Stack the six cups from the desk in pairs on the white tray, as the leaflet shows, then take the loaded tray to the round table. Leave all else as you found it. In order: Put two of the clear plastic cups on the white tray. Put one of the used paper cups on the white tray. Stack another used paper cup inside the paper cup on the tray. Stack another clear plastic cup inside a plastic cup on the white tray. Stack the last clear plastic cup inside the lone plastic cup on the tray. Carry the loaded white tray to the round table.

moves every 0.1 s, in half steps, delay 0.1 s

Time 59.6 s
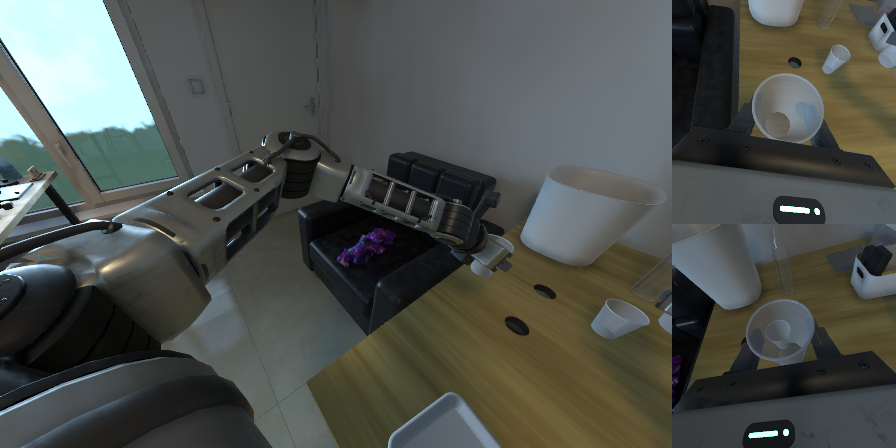C535 R654587312569547556563500422060e610573210 L591590347574562528535500406061e482532337 E538535

R416506495500482500500
R414508491500482500500
R412510485500484500500
R412510479500484500500
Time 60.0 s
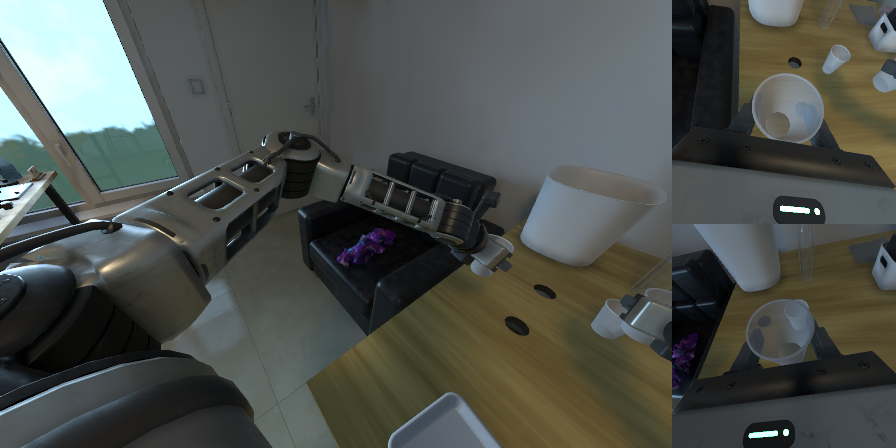C535 R635588310561546564573500431060e609576204 L591590347574562528535500406061e482532337 E538535

R414510475500484500500
R424510473500486502500
R438508475500488502500
R454506481500492500500
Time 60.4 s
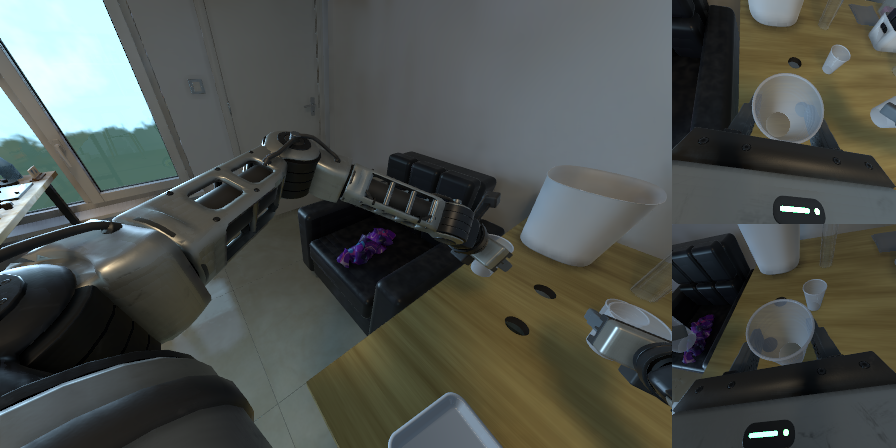C535 R617590305553547571580500440060e608578197 L591590347574562528535500406061e482532337 E538535

R468504486500494500500
R482502492500496500500
hold
hold
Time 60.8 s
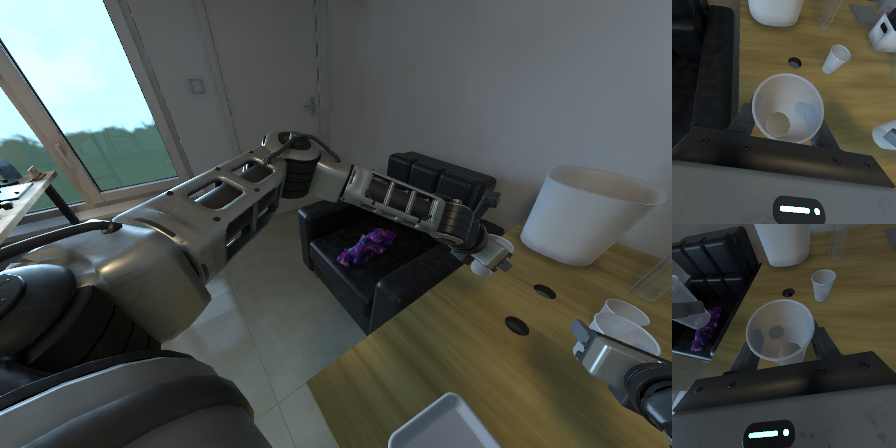C535 R611591302550546573582500443060e607578195 L591590347574562528535500406061e482532337 E538535

hold
B497500500
B488500500
B475500500
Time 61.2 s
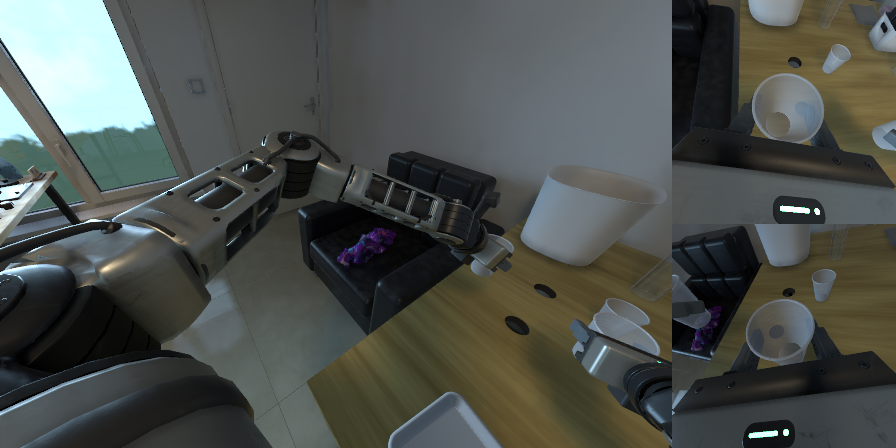C535 R611591302550547573582500443060e607578195 L590590347574562528536499407061e482532336 E538535

B462500500
B452500500
B445500500
B440500500
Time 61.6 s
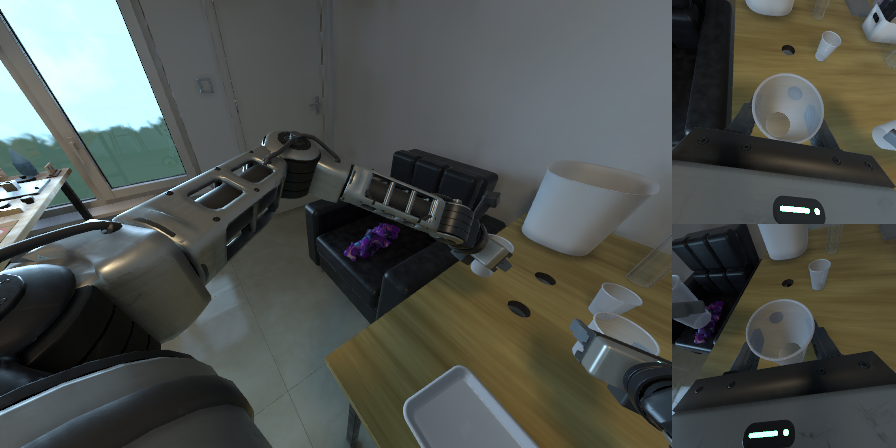C535 R611591302550546573582500443060e607578195 L591590347574562528535500406061e482532337 E538535

B439500500
B441500500
B446500500
B454500500
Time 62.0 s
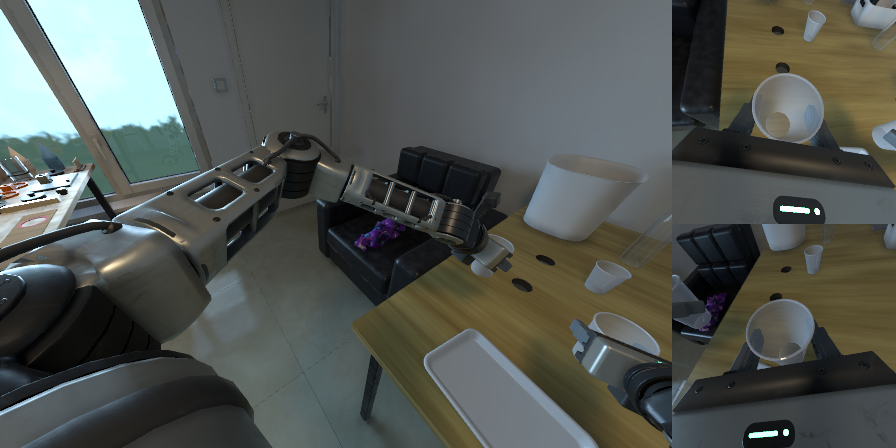C535 R611591302550546573582500443060e607578195 L591589347574562528535500406061e483532337 E538535

B464500500
B476500500
B489500500
hold
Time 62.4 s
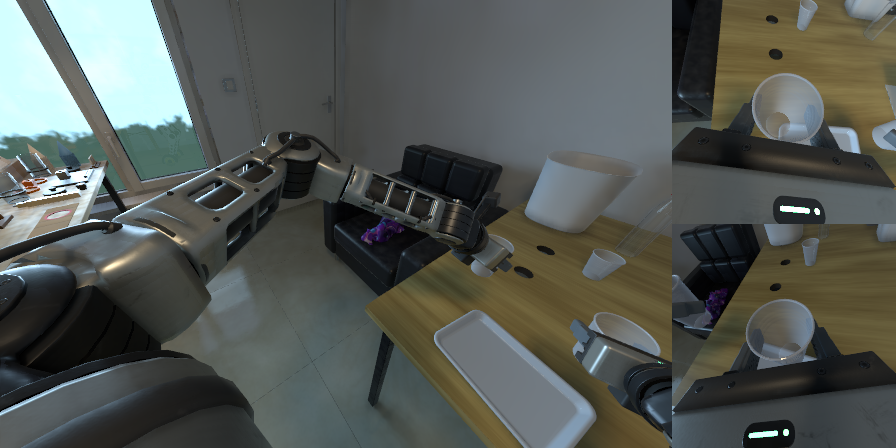C535 R611591302550546573582500443060e607578195 L591589348574561528535500406061e483532337 E538535

hold
hold
hold
hold
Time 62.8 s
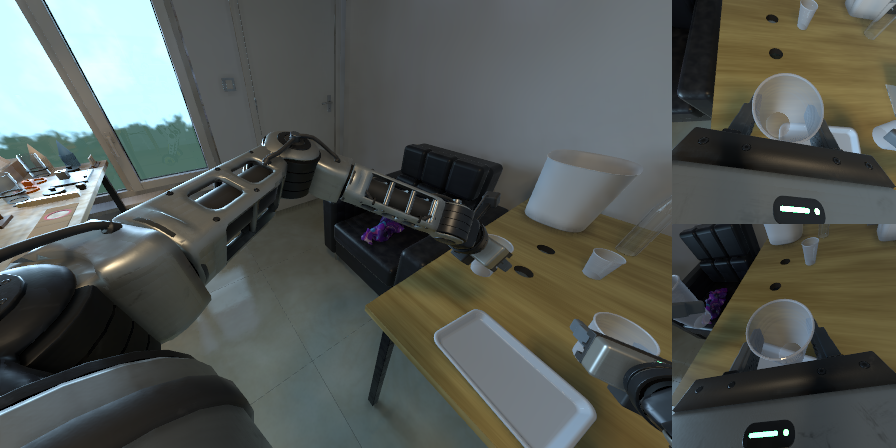C535 R611591302550546573582500443060e607578195 L591590347574562528535500407061e482532337 E538535

hold
R500510500
R500524500
R500536500
R500544500
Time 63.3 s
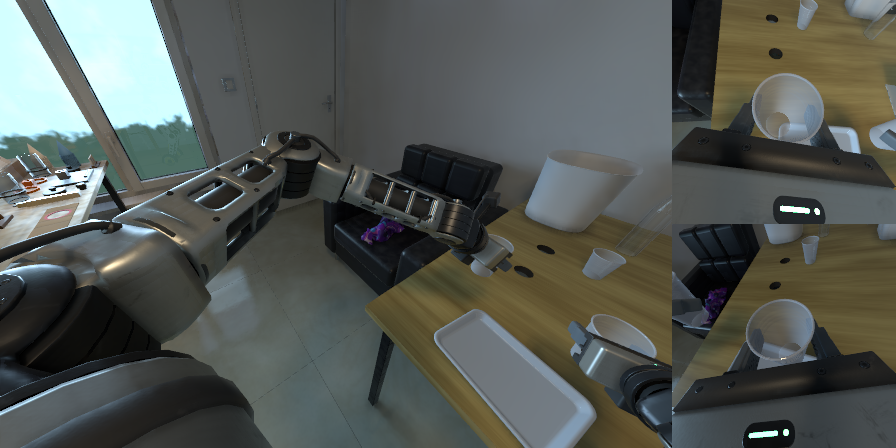C535 R611595302550546573582500443060e606579194 L591590347574562528535500406061e482532337 E538535

R500558498
R498570498
R498572496
R498568496
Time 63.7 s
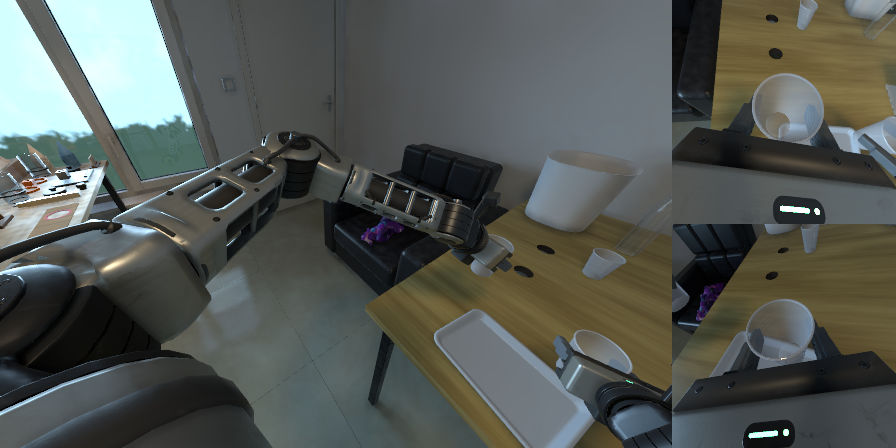C535 R611608302550546573582500443060e602584192 L591590347574562528535500406061e482532337 E538535

R500558496
R500548498
R500536498
R500526498
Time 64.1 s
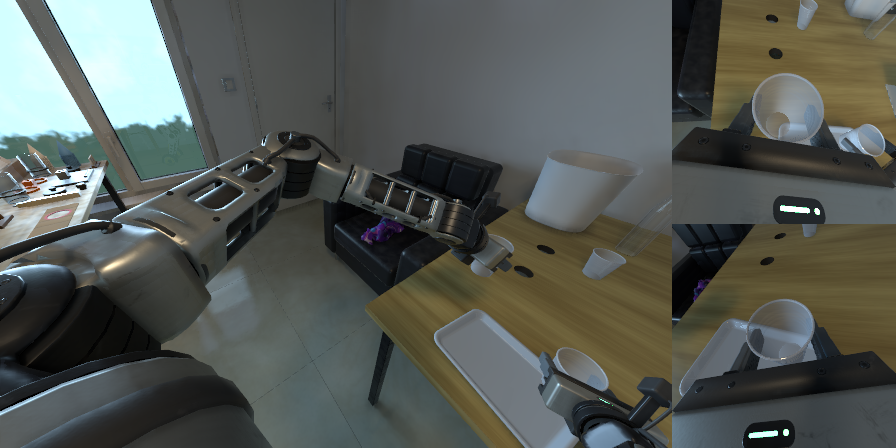C535 R611620301550546573582500443060e599587191 L591590347574562528535500406061e482532337 E538535

R502520498
R500518498
R500514498
R500510498
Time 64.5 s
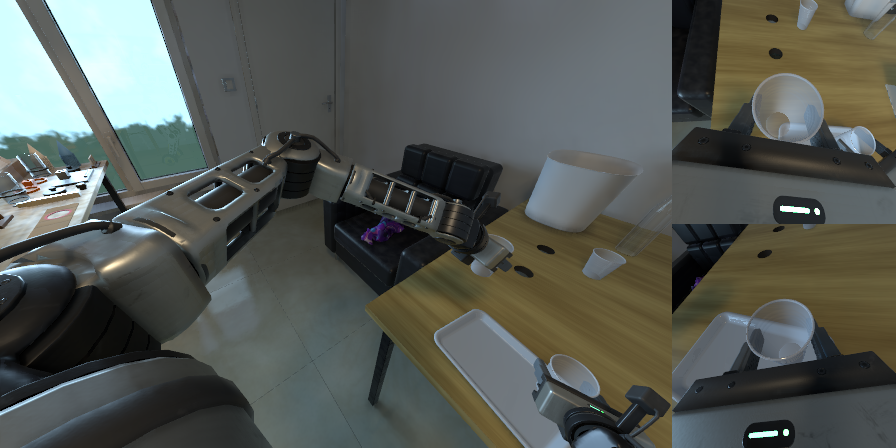C535 R611625301550546573582500443060e598588191 L591590347574562528535500406061e482532337 E538535

hold
hold
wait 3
R502500502
hold
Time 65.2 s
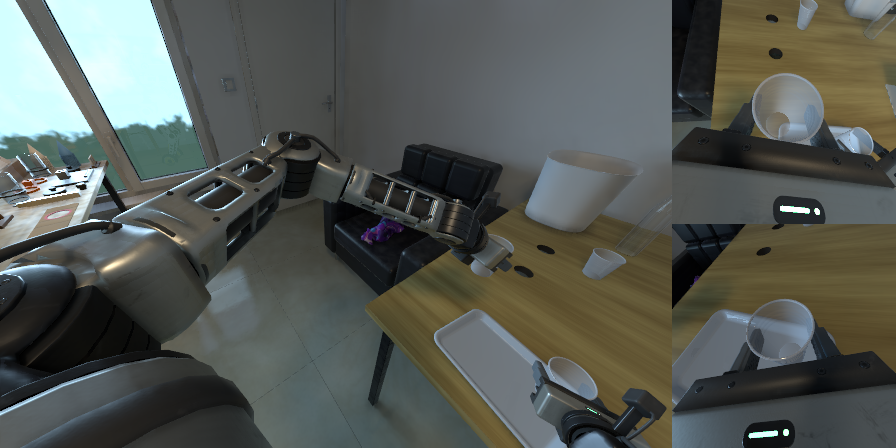C535 R611626301550546573582500443060e598588191 L591590347574562528535500406061e482532337 E538535

hold
hold
R500500500500500500537
hold
hold
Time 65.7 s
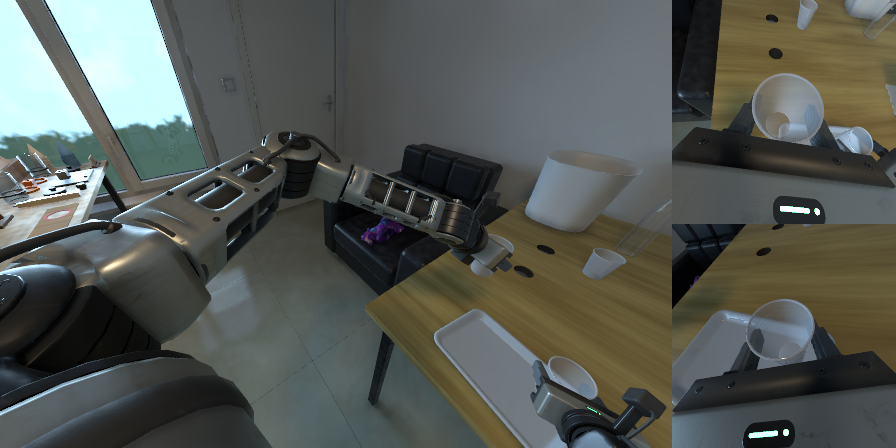C535 R611626301550546573582500443075e598588191 L591590347574562528535500406061e482532337 E538535

hold
R496492496
R488480490
R482466484
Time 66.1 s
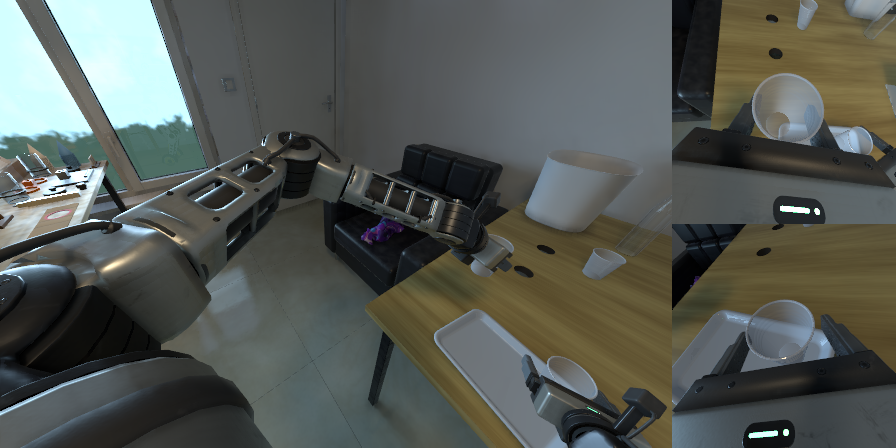C535 R611624300550546573582500443097e598588190 L591590347574562528535500406061e482532337 E538535

R478454476
R478440472
R482426472
R498418476502500496500
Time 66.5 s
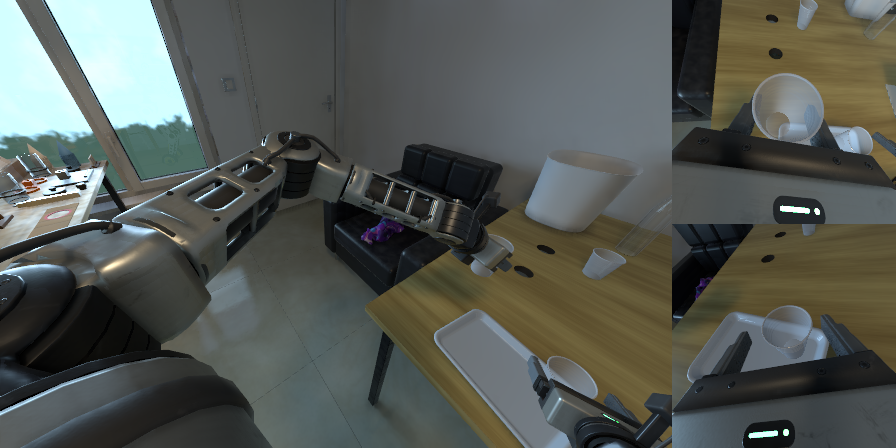C535 R606613295550546573582500443097e602583186 L591590347574562528535500406061e482532337 E538535

R518420482506504492500
R540422493510506490500
R558424501512506488500
R572424505514506484500
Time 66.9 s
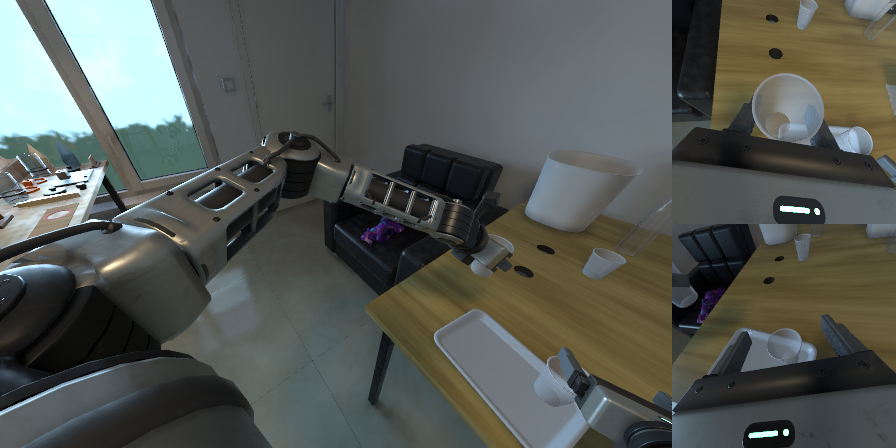C535 R612595292555539574581498441097e606577183 L591590347574562528535500406061e482532337 E538535

R582428505514506484500
R584428503514506486500
R578424499512506486500
R566420495512506486500
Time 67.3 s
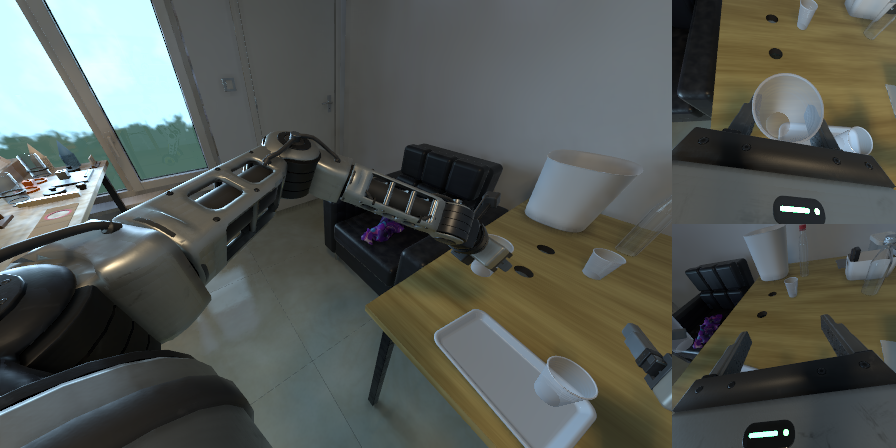C535 R629579292562525574577496437097e610569181 L591590347574562528535500406061e482532337 E538535

R556416491514506484500
R550414489514506484500
R546412487514506486500
R544410483514506486500
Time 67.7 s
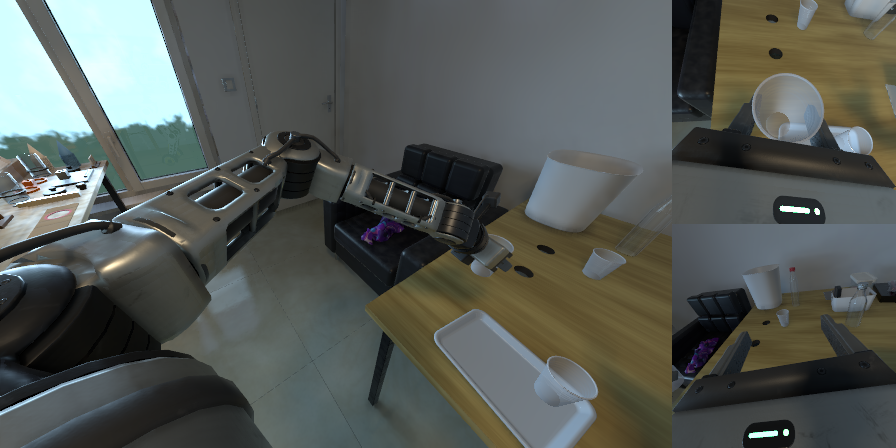C535 R642560290567510573574494433097e613563179 L591590347574562528535500406061e482532337 E538535

R544410479512506486500
R540408475512504486500
R532406472514504484500
R526408468514506484500
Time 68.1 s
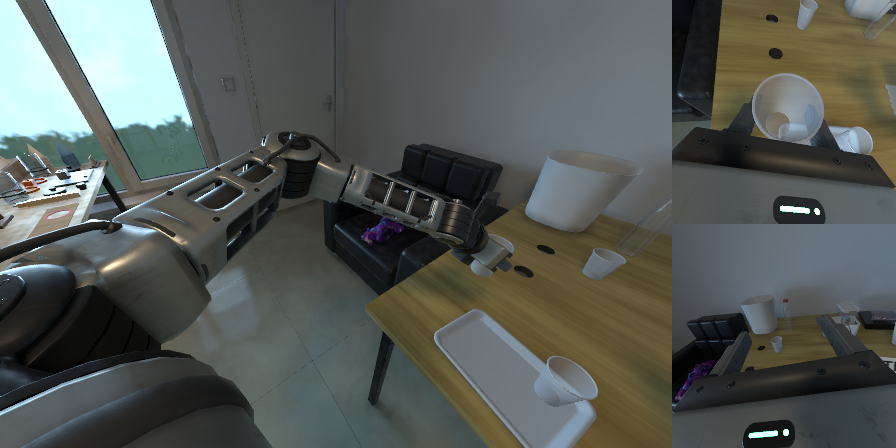C535 R651539285570495571571493430097e614556175 L591590347574562528535500406061e482532337 E538535

R520408466514506484500
R515406462512504484500
R513406460512504484500
R511408458512504486500
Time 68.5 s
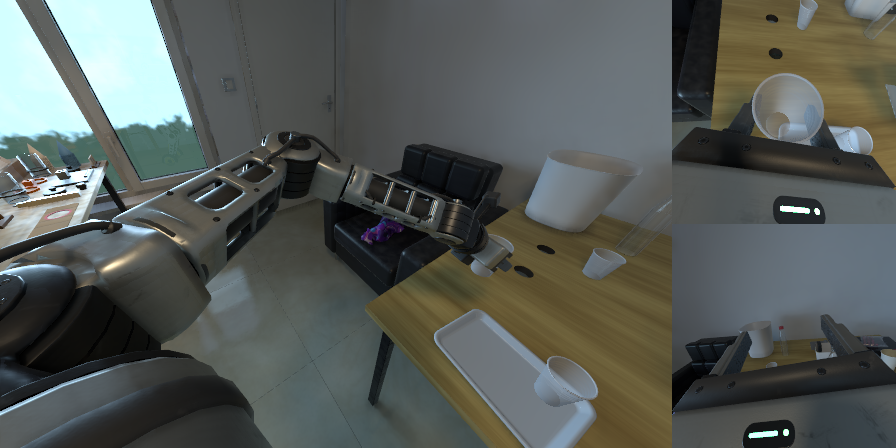C535 R655518277571480567567491426097e614549170 L591590347574562528535500406061e482532337 E538535

R511406458512504486500
R511404458514504484500
R509406456514504484500
R507410456512504484500
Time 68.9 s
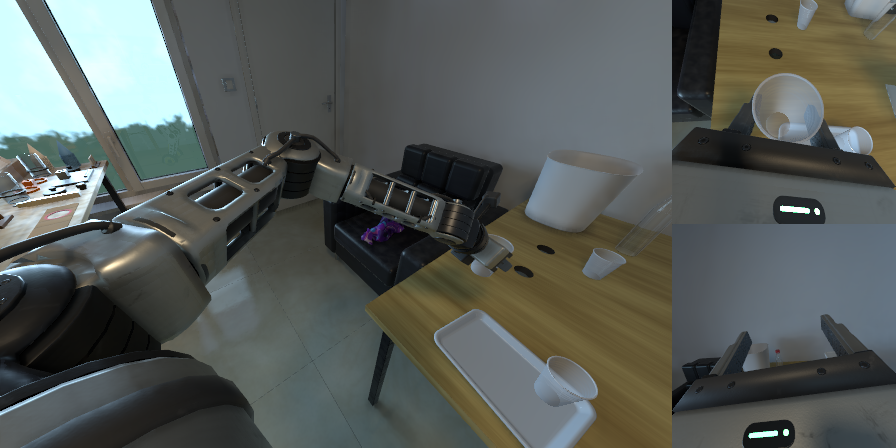C535 R657497268570465562564492423097e614543166 L591590347574562528535500406061e482532337 E538535

R503410454512504484500
R499412452512504484500
R493414448510504484500
R485416444510502484500
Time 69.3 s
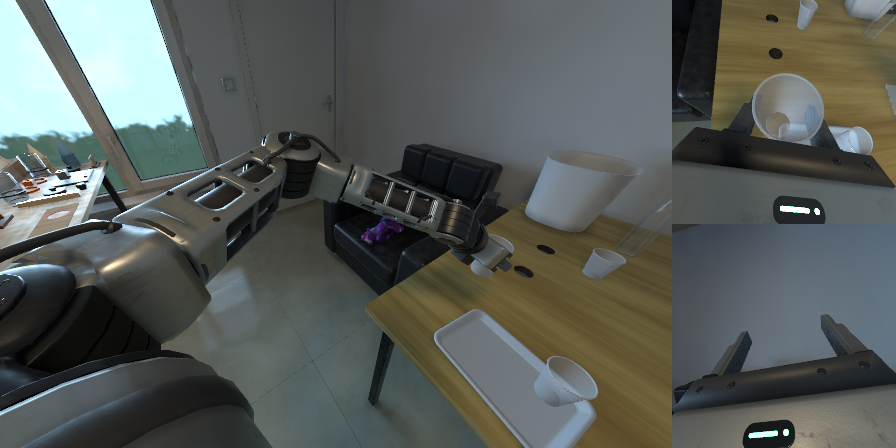C535 R658478257567452556560491421097e612538163 L591590347574562528535500406061e482532337 E538535

R479416440512502484500
R475416440512504484500
R473420440512504484500
R471422440512504484500
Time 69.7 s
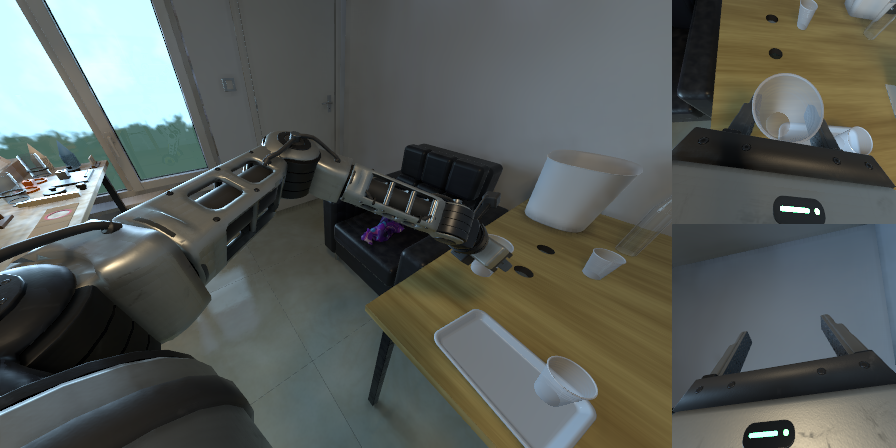C535 R653459244562439550557491419097e608532157 L591590347574562528535500406061e482532337 E538535

R471426440510504484500
R467430440510504484500
R463432437510504484500
R459434435510504482500
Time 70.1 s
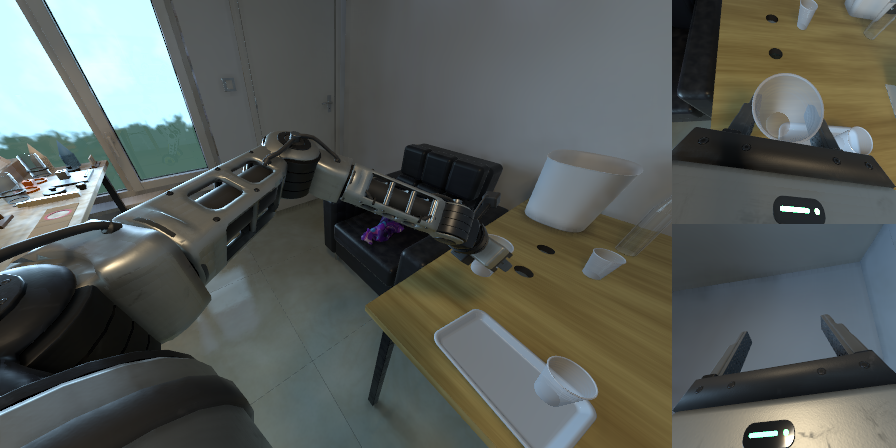C535 R645443230555428543554491416097e604527151 L591590347574562528535500406061e482532337 E538535

R455438435510504482500
R451440435510504484500
R447444433510504484500
R443448431510504484500
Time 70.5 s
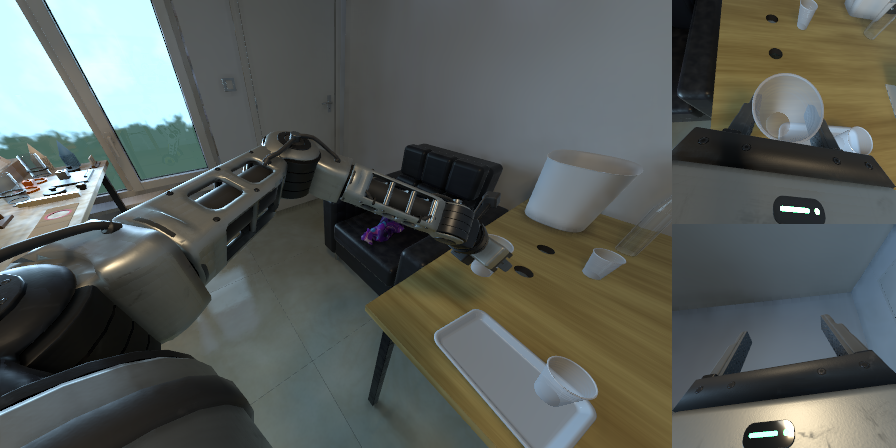C535 R635429216546419536550490414097e598524145 L591590347574562528535500406061e482532337 E538535

R441454431508504484500
R439458435508504482500
R439460437508504482500
R439460437508504484500
